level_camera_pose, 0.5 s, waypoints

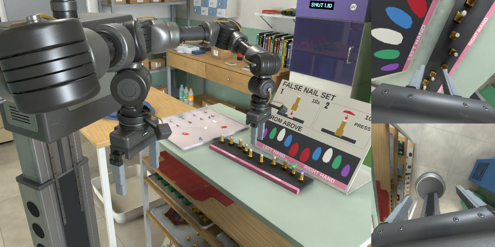R -106 392 612, 0 100 0, -49 0 -87, 110. L 268 554 1110, 1 100 0, -63 0 -78, 41. Base. Camera 1489, 0 40 92, 100 1 0
R474598403500600500451500413110 L567639527501600500437500422041 B500500500

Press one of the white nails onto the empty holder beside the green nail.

L539639571500600500453500412041
